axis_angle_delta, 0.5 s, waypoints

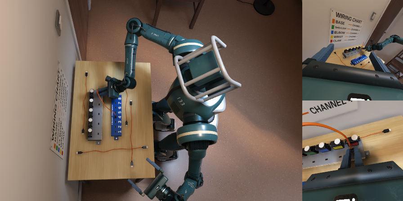R 495 -116 74, 75 1 -67, 0 -100 -1, 12. L 309 349 305, 71 -70 -12, -69 -72 10, 110. Base. Camera 423 465 1505, -14 -35 -93, -99 5 13

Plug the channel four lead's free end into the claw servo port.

right position: -0.3 -0.2 -0.6; rotation: -0.76 -0.64 0.02 0.8; gripper: 0.0
base: 0.0 0.0 0.0
